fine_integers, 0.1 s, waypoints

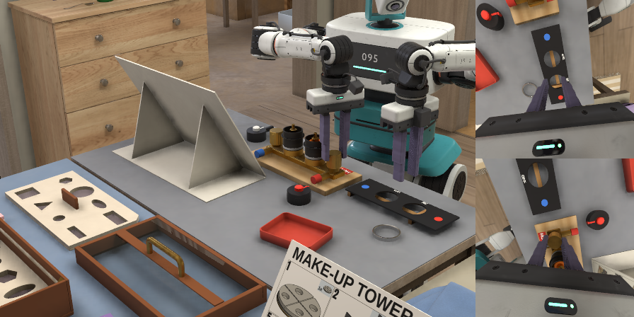R 461 77 74, 0 0 -100, 82 -57 0, 35. L 508 286 98, 0 0 -100, -95 31 0, 34. Base. Camera 1863 887 791, -72 -57 -41, -61 79 -3
46070,7662,7444,-27851,-14493,62,3462,50824,28590,9757,-18454,25405,14,3362,0,0,0

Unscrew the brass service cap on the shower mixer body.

46071,7680,7380,-21410,-22978,4,2959,50842,28565,9716,-18604,25350,-54,3362,3,0,1
